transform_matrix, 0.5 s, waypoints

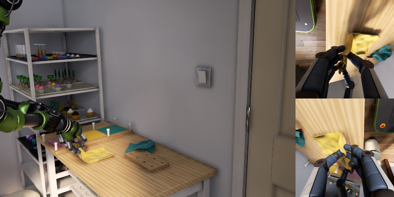R 385 -56 862, 34 24 -91, -94 15 -31, 0, tips 0 -9 146, 12 6 147, -12 6 148. L 385 16 861, 34 -25 -91, 94 14 31, 0, tips 0 6 147, 12 -7 148, -12 -7 147. Base. Camera -134 -1303 1383, 59 78 -21, 80 -60 -3
right matrix: -0.059 -0.939 0.339 0.385 -0.958 0.148 0.244 -0.056 -0.279 -0.311 -0.909 0.862; gripper: 0.000; thumb: 0.000 -0.009 0.146; index: 0.012 0.006 0.147; middle: -0.012 0.006 0.148
left matrix: -0.049 0.939 0.339 0.385 0.959 0.139 -0.246 0.016 -0.278 0.313 -0.908 0.861; gripper: 0.000; thumb: 0.000 0.006 0.147; index: 0.012 -0.007 0.148; middle: -0.012 -0.007 0.147
base: 0.000 0.000 0.000

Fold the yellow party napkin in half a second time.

right matrix: -0.062 -0.961 0.269 0.416 -0.960 0.132 0.248 -0.057 -0.273 -0.243 -0.931 0.873; thumb: 0.000 0.004 0.141; index: 0.012 -0.002 0.144; middle: -0.012 -0.006 0.143
left matrix: -0.050 0.961 0.272 0.418 0.961 0.121 -0.249 0.017 -0.272 0.249 -0.929 0.873; thumb: 0.000 -0.008 0.140; index: 0.012 0.004 0.143; middle: -0.012 0.002 0.143
